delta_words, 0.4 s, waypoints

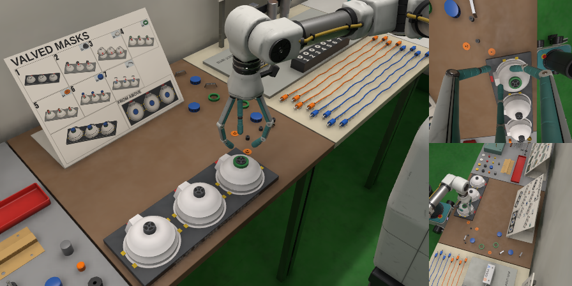R 69 629 715, 0 100 0, 7 0 -100, 51, tips 0 -32 200, 27 16 199, -28 16 199. Base. Camera 719, 0 67 74, 100 0 0

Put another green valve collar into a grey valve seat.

R right 15 down 27 away 163 tipaway 0t500500500i499500500m500500500 B500500500
